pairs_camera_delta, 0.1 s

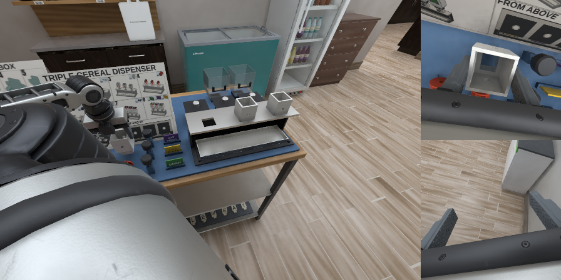R 515 84 -11, 80 16 58, 52 31 -80, 110. L -320 -11 573, -5 53 85, 97 -19 18, 57. Base. Head 45 46. Camera 511, 0 -70 -72

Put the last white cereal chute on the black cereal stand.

R: position x=+0 y=+0 z=+0 | L: position x=+5 y=-24 z=-25 rotation rx=+0.7 ry=+1.8 rz=-1.7 grip=-10
